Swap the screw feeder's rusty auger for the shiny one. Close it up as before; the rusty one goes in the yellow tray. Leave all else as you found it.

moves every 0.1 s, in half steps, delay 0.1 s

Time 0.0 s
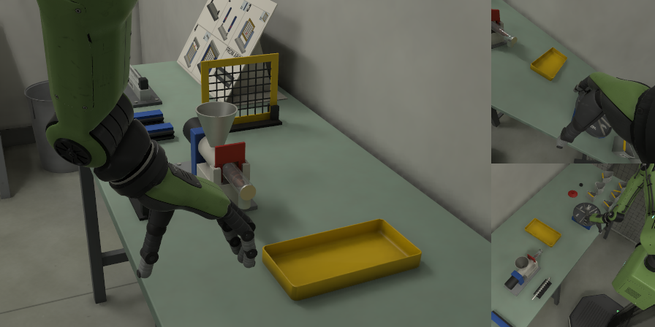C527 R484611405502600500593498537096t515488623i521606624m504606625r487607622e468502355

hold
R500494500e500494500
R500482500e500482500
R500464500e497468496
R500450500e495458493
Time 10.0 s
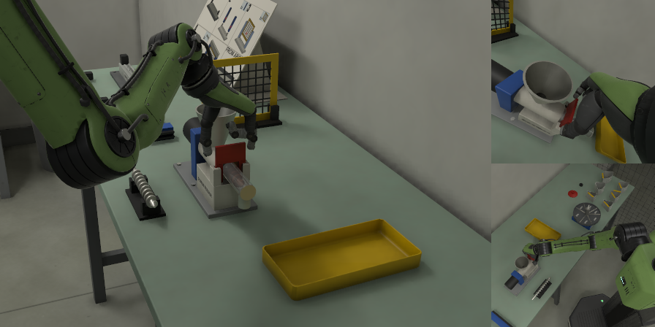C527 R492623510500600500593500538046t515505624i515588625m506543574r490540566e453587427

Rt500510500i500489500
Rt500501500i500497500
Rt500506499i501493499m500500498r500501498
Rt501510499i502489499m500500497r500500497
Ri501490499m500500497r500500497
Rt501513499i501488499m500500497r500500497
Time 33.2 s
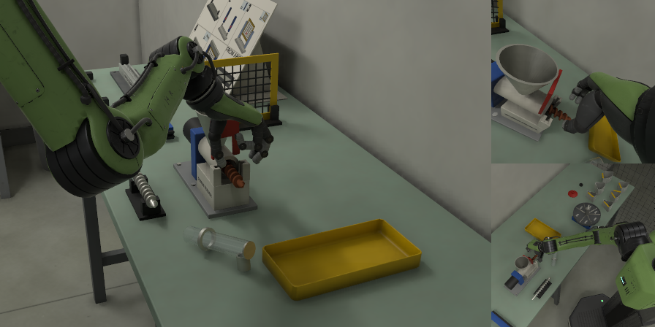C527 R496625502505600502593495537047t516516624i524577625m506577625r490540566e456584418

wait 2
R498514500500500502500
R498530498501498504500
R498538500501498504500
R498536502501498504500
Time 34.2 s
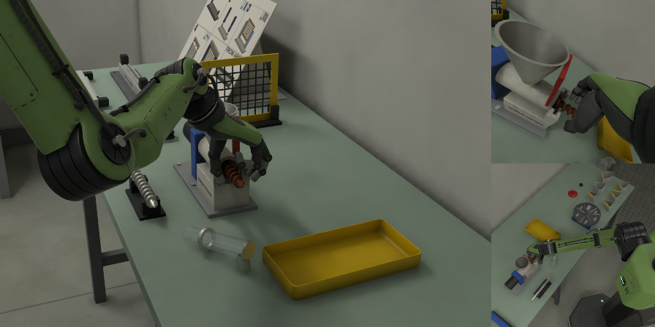C527 R496634502502600502592498538047t516516624i524577625m506577625r490540566e453586419

hold
R500500500
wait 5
Rt499508500i500492500m500492500
Rt499512500i500489500m500489500
Ri500489500m500488500
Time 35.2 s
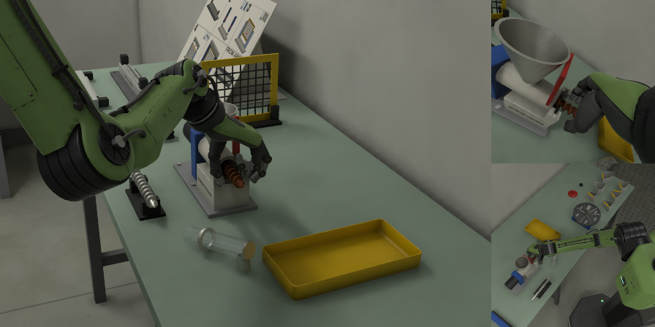C527 R496635502501600502592498538044t515517624i524576625m506576625r490540566e453586419

Rt500510500i500489500m500488500
Rt500509500i500490500m500490500
Rt500509500i500496500m500495500
Rt500499500m500499500
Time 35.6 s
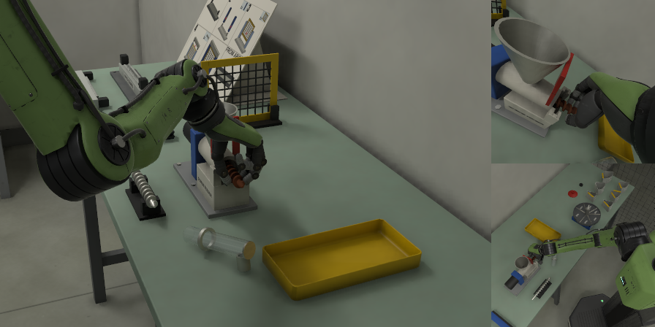C527 R496635502501600502592498538018t515529624i524562625m506562626r490540566e453586419

Rt501507497i499497498m500496497r500500499
Rt502516494i498492497m500491495r500500497
Rt503522492i498490497m500489495
Rr500500497
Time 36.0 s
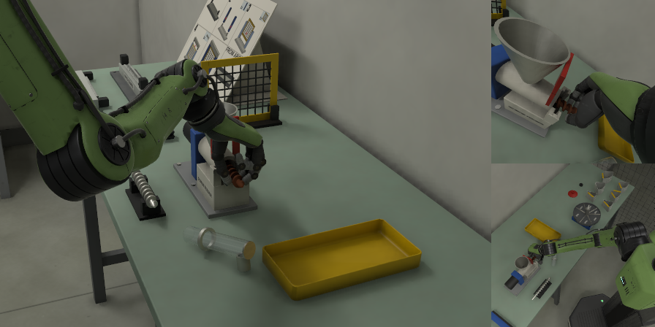C527 R496635502501600502592498538017t515529624i524561625m506561625r490540565e453586419

Rt502521493i499490497r500500497
hold
Rm499489495r500500497
Rr500501497
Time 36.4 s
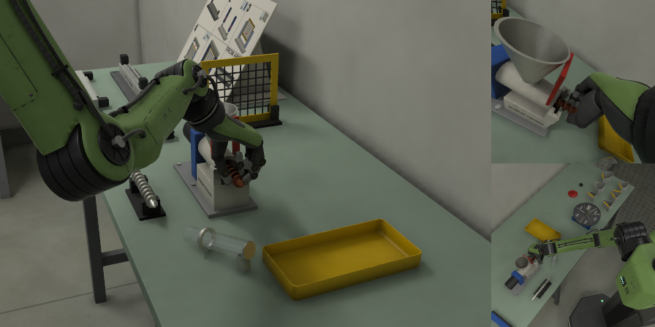C527 R496635502501600502592498538015t515531624i524561625m507561625r490540561e453586419

hold
hold
R502500488502500498500r500501498
R508500474501500496500
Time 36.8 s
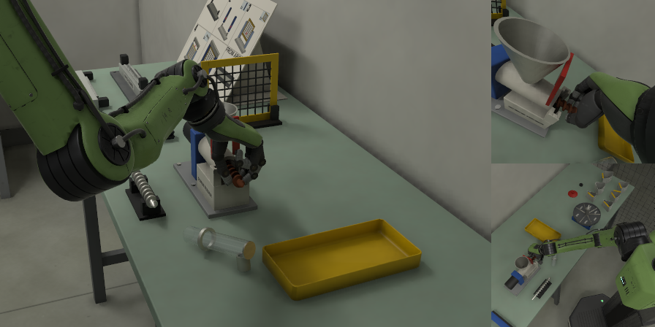C527 R496635502501600502592498538015t515531624i524561625m507561625r490541558e453586419

R510500470501500496500
R506500475501500496500r500501499
R505502481502500498500
R502502490504500499500
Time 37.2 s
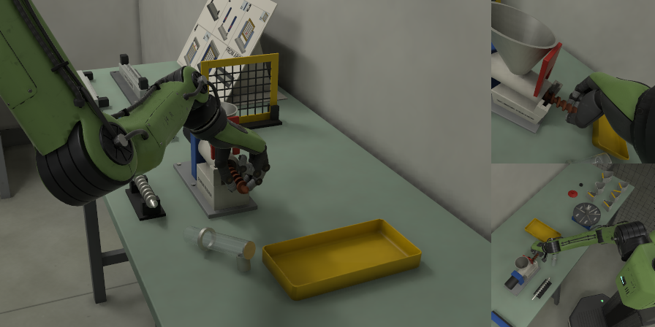C527 R498635496504600504592495538015t515531624i524561625m507561625r490542556e455584412

R503504491506500499500
R503504491508500499500
R503506491508500499500
R503506493508500501500
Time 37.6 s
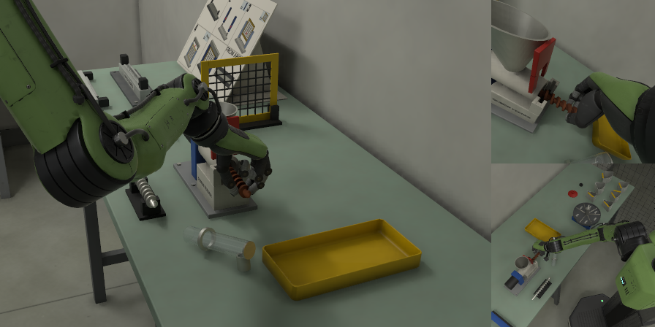C527 R498636495505600508592492538015t515531624i524561625m507560625r490543556e456582408

R501506494506500501500
R501504496506500501500
R501506496506500501500
R501508496508500501500
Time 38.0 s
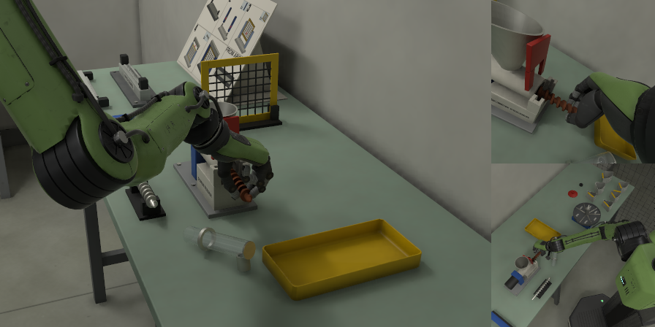C527 R499637494505599513592490537015t515531624i524561625m507561625r490543556e456581406

R501506496508500501500
R499504496506500501500
R499504496506500501500
R500504498506500501500
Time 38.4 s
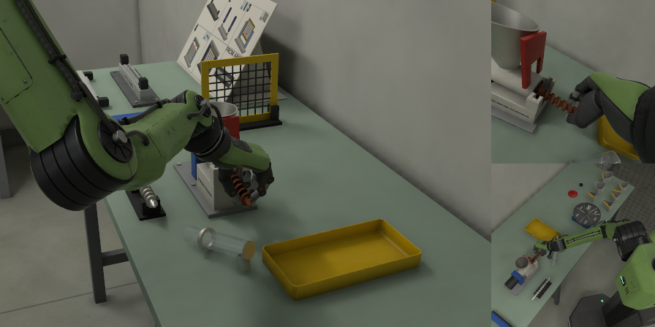C527 R499639493504598519592489537015t515531624i524561625m507560625r490543556e456580403

R500502498
hold
R500500500
hold
Rt502516495i499493498m499492497
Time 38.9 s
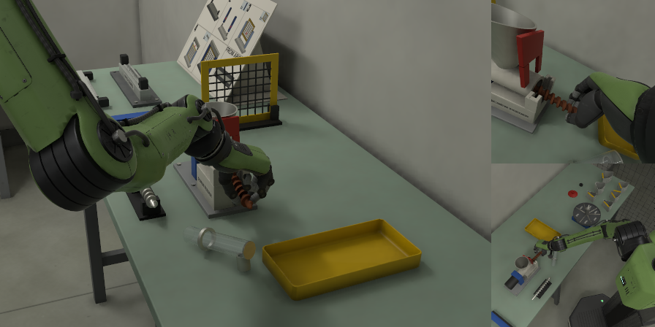C527 R499639493503598521593489536015t515531624i524561625m507561625r490543556e456579402

Rt501505499i500498499m500497499
Rt500499500i500501500m500501500
Rt500498500i500502500m500502500
Rt500497500i500503500m500503500
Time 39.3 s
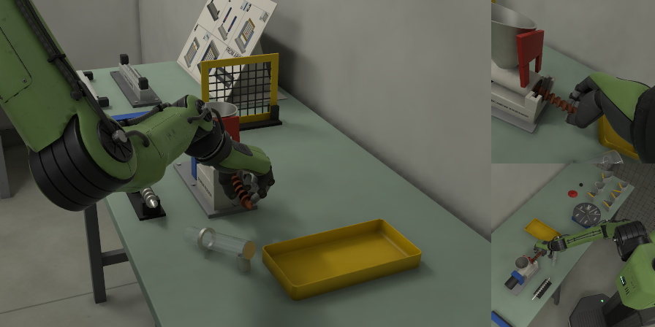C527 R499639493503598521593489536018t515529624i524562625m507562625r490543556e456579402

Rt500496500i500504500m500504500
Rt500494500i500507500m500508500r500498504
Rt500496500r500497506
Rr500497507
